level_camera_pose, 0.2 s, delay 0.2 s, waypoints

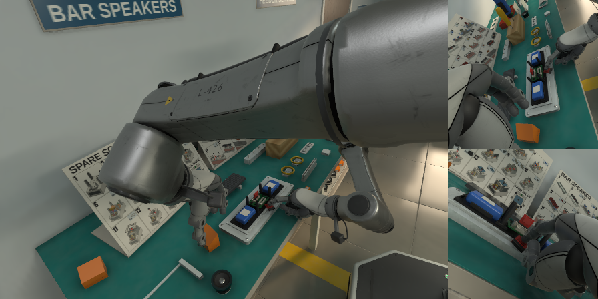R 142 564 542, -34 88 33, -62 -47 62, 0, tips 27 85 102, 31 119 131, 6 44 70, -10 41 63. L -64 347 333, 0 100 0, -30 0 -95, 66, tips 12 -10 134, 26 -92 135, 7 -92 135, -11 -44 71. Base. Camera 565, -5 49 87, 99 11 0
R535641385466588533438453562000t500500500i500500500m500500500r500500500 L484587333500600500470500405066t500500500i500500500m500500500r500500500 B500500500

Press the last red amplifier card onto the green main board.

R536641386465588532436453560000t500500501m500500499 Li500501500 B500499500
